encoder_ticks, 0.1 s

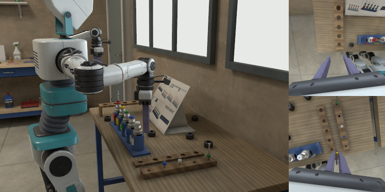R joints 104 99 -105 131 -92 91 -117, 287 -407 178, 0 -1 -100, -50 -86 1, 14. L joints 107 84 -87 115 100 -107 32, 350 409 293, 0 0 -100, -2 -100 0, 54. Torso joints 400. Base. Camera -201 -1365 580, 44 87 -24, 89 -45 -1
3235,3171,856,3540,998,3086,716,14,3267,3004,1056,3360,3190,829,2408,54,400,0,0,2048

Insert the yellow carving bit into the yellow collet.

3235,3063,882,3558,1041,3089,838,0,3267,3005,1056,3360,3190,830,2408,54,400,0,0,2048
